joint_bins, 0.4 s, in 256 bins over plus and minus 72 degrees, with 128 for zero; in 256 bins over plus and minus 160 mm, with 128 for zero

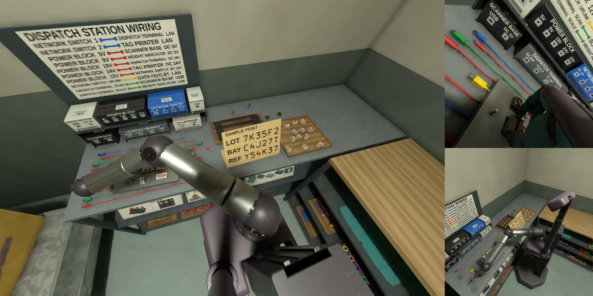R joints -43 77 44 54 -95 78 101, 493 511 46, 12 -19 -98, 98 -11 14, 13, tips 16 27 124, 15 64 125, 7 45 62, -10 43 56, -22 42 51. Torso joints 759. Base. Camera 10 134 773, 54 -18 -82, -32 -95 0

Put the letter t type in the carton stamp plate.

127 129 128 127 129 127 128 0 128 128 128 128 128 128 128 128 128 128 128 128 128 128 128 128 128 128 128
